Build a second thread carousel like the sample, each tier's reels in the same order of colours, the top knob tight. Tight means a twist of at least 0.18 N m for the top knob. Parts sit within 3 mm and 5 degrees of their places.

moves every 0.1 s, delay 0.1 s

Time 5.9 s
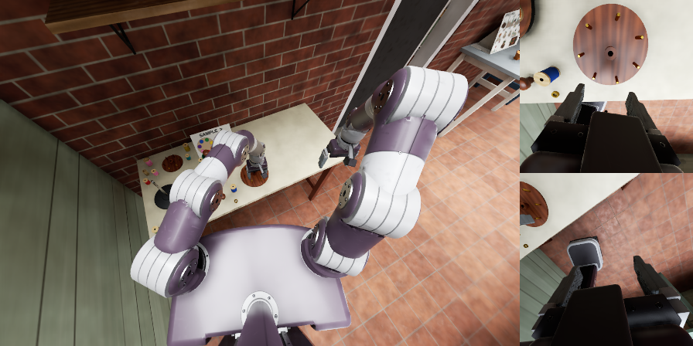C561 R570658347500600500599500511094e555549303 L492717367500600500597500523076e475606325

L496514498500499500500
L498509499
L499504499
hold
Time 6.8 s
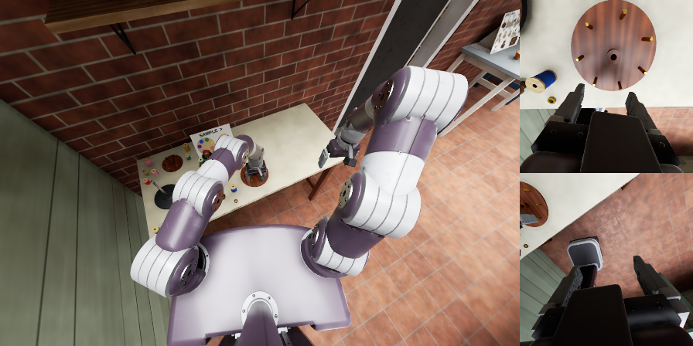C561 R570658347500600500599500511094e555549303 L491724366500600500597500524076e475612325

L501517499
L501521500
L500519500
L500514499
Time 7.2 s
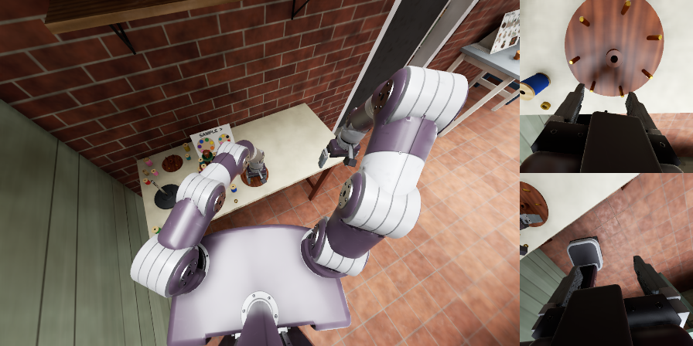C561 R570658347500600500599500511094e555549303 L492731366499600500597501524076e476621325

L500509499
hold
L499500499
L499499499
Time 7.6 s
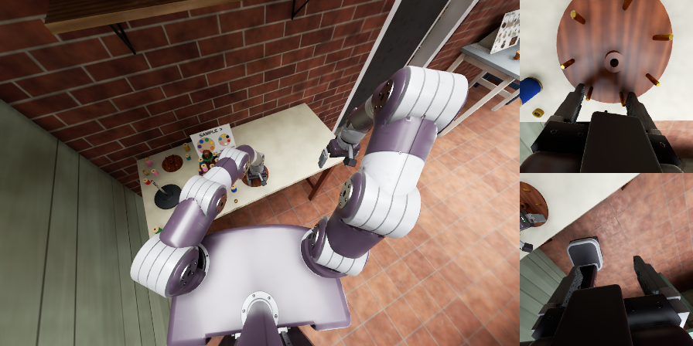C561 R570658347500600500599500511094e555549303 L492735366500600500597500524076e476624325

L499499499500500500472
hold
hold
hold
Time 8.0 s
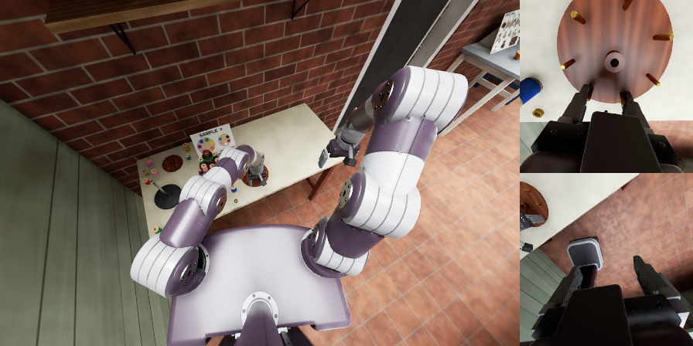C561 R570658347500600500599500511094e555549303 L492735366499600500597501524060e476624325

L499498499
L499493498
L499485498
L499475498
L499469498
